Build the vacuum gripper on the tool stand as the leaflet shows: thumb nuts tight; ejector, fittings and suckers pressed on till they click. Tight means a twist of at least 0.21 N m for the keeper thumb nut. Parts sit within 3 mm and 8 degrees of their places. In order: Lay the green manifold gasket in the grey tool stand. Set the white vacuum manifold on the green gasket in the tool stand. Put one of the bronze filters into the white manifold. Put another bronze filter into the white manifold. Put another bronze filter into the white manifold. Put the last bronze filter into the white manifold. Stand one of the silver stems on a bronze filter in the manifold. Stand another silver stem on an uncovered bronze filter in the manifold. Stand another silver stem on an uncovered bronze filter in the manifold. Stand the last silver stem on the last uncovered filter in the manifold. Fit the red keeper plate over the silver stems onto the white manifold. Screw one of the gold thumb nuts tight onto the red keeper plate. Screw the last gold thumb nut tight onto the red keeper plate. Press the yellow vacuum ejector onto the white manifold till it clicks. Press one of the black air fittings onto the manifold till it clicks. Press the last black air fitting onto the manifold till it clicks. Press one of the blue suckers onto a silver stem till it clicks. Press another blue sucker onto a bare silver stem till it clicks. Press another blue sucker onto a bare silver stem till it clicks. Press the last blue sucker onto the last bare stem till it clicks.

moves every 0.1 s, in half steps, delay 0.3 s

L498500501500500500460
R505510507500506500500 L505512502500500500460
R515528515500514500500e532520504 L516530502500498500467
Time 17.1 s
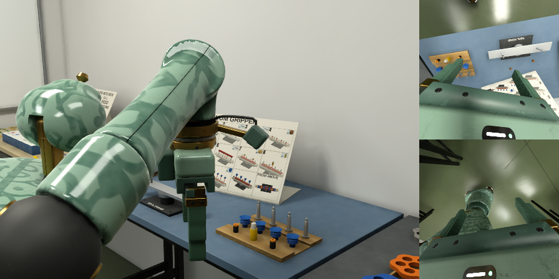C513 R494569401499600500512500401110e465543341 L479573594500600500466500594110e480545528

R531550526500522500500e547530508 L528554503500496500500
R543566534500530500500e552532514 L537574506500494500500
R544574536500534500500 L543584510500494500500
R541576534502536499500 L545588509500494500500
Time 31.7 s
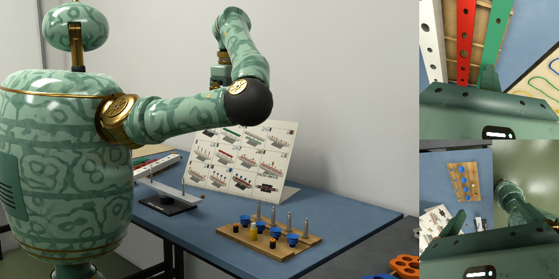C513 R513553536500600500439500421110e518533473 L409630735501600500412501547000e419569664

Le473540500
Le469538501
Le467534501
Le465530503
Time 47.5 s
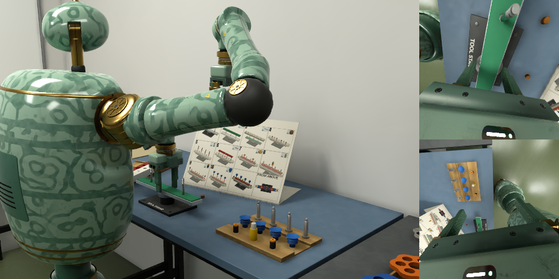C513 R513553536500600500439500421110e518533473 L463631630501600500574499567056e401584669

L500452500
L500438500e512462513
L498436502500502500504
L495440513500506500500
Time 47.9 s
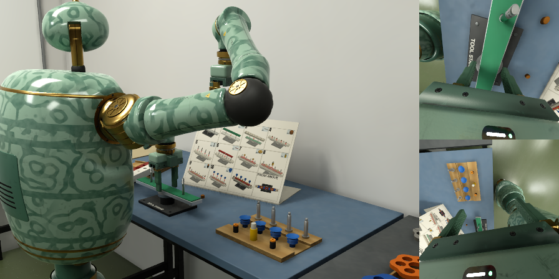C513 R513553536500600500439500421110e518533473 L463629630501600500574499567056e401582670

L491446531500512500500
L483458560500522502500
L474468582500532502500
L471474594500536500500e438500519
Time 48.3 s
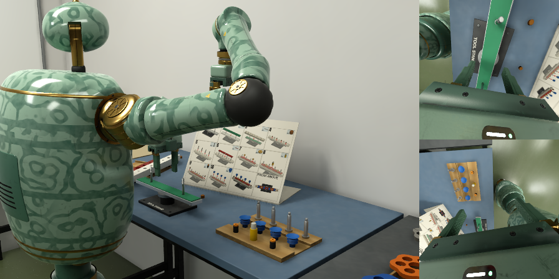C513 R513553536500600500439500421110e518533473 L463616632501600500575499566060e403573673

L471478598500536500500e442504514
L470484600500538502500e446504511
L470490600502538500500e452506506
L468496600502536500500e456512503
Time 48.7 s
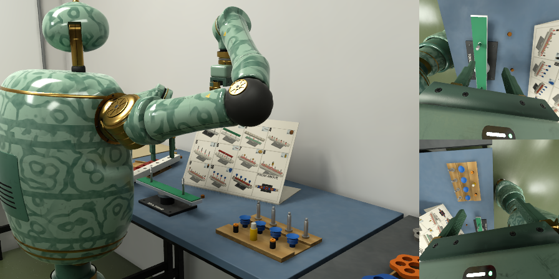C513 R513553536500600500439500421110e518533473 L458608648501600500588499547060e392569678

L468500600502536500500
L471510598500538500500
L473518596502538500500
L474530593502538500500
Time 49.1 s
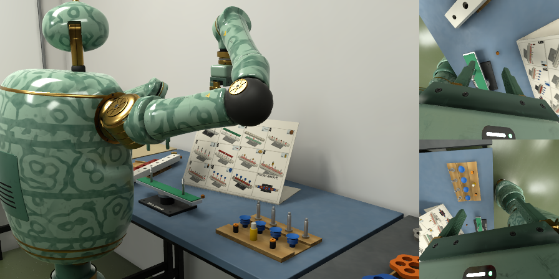C513 R513553536500600500439500421110e518533473 L452605670501600499598499521060e381571679

L475540589502538500500e499544484
L476552583502536500500
L477562579502536500500
L478564575504536501500
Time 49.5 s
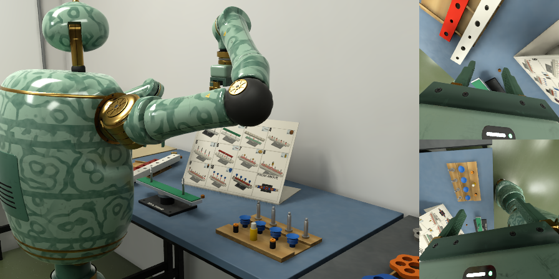C513 R513553536500600500439500421110e518533473 L446609692500600499600499491060e377576678

L479564567504534501500
L486554544502522500500
L493542521502510500500
L498524508504504499500
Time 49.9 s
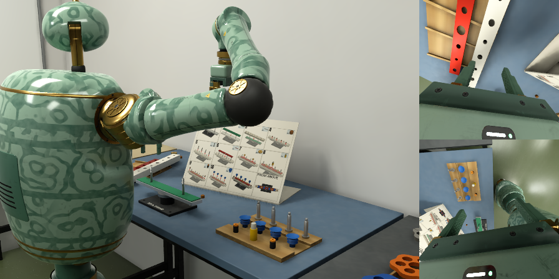C513 R513553536500600500439500421110e518533473 L440622710500600499593500464060e380585674

L502510502
L502504500
hold
L500500498
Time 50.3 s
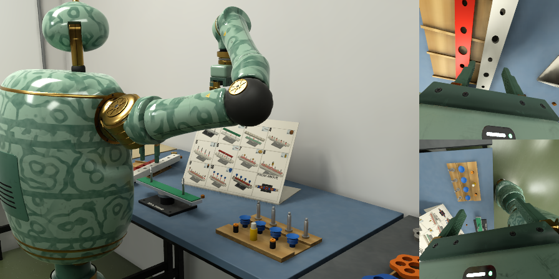C513 R513553536500600500439500421110e518533473 L438631716500600499589500453060e382589672

hold
hold
hold
L503510507
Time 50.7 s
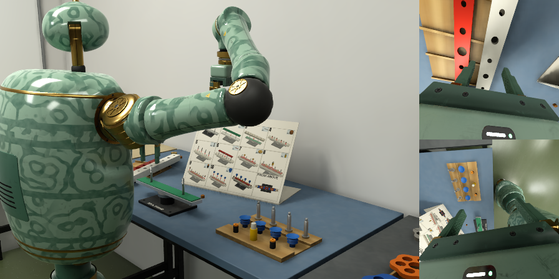C513 R513553536500600500439500421110e518533473 L438632716500600500589500454060e382589671

L505520513498500498500
L506526511
L501528506
L500526502
L500522500
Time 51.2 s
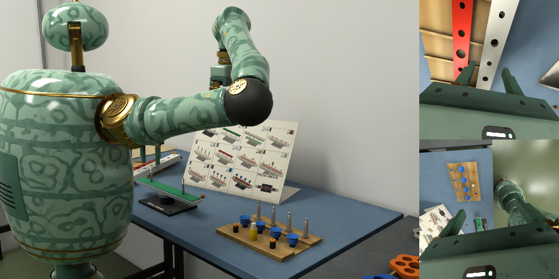C513 R513553536500600500439500421110e518533473 L439634718501600499589499454060e384589671

L500514500
hold
L498500500
L498500500500500500460
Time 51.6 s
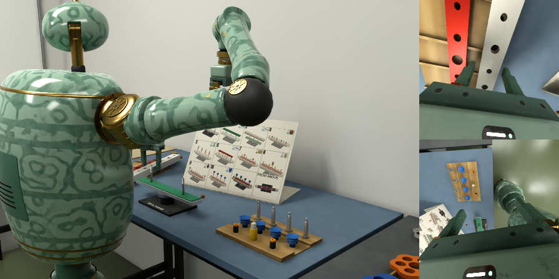C513 R513553536500600500439500421110e518533473 L439640719501600499589499454060e385590670

L500498500500500500460
L500498500500500500460
L500498500500500500490
L500498500500500500490
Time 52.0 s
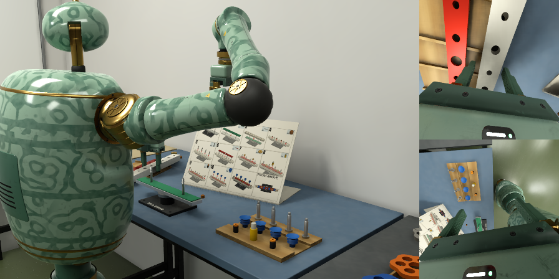C513 R513553536500600500439500421110e518533473 L439641719501600499589499454046e385591670

L500498500500500500490
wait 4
L498478498
L498454498
L500438500
L502430498500498500500
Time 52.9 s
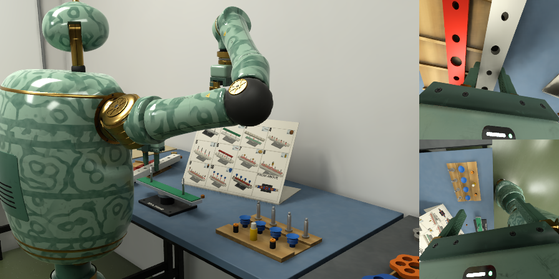C513 R513553536500600500439500421110e518533473 L439641719501600499589499454040e385591670

L503424497500490500500
L503418497502480500500
L504410493502472498500
L505406485500468498500e486446526
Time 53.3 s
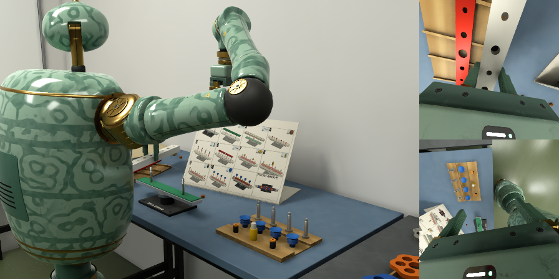C513 R513553536500600500439500421110e518533473 L439628718500600499589499455040e384587672

L511418470500466500500e483444523
L516438454500466500500e481448520
L524460436500468500500e481458514
L529478422498468500500e488474508
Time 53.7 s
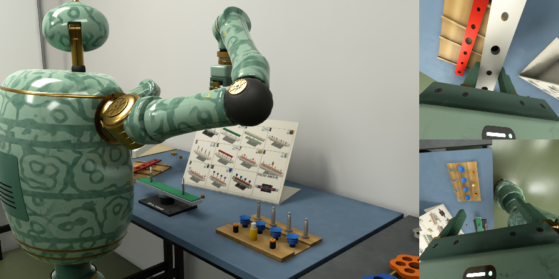C513 R513553536500600500439500421110e518533473 L440610716501600500597499477040e383578677

L532488411498466500500e499482506
L535494405498466500500
L535496405498468500500
L535496405498468500500
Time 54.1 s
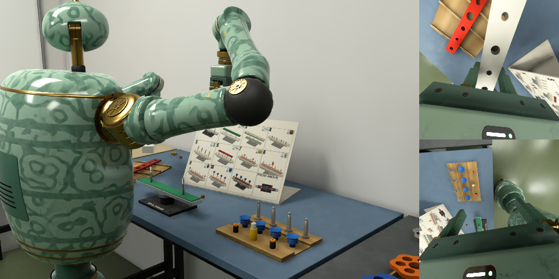C513 R513553536500600500439500421110e518533473 L446603701501600500600499503040e379570680

L535498405498466500500
L535502405498466500500
L534508407500468500500
L534512407500468500500
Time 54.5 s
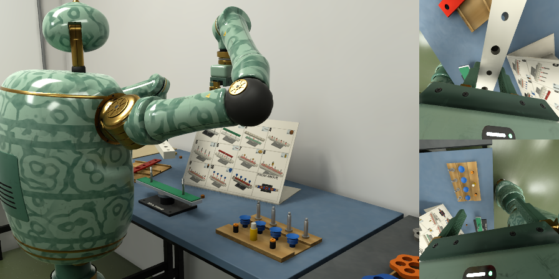C513 R513553536500600500439500421110e518533473 L453603681501600501595499530040e381567680

L534516411498468500500e548508486
L530518419498472500500e547512484
L522516437498480500500e536506487
L513510458498486500500
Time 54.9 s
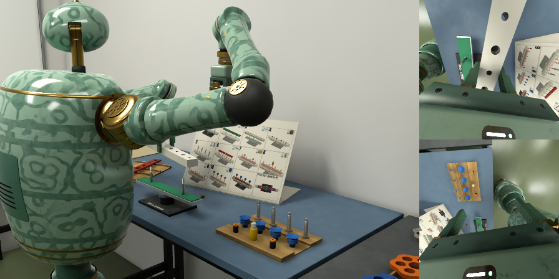C513 R513553536500600500439500421110e518533473 L461607661500600501584499554040e390565679

L507502477500492500500
L502498490
hold
hold
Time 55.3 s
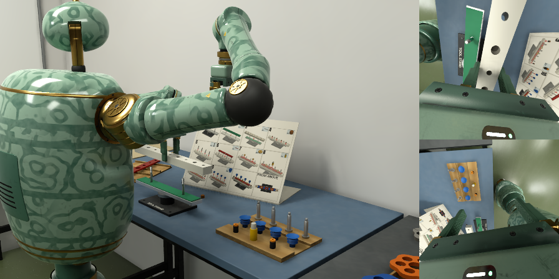C513 R513553536500600500439500421110e518533473 L465611649500600500574500567040e398567676

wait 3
L498496483
L495498468
L494498460
L494498460498500498500
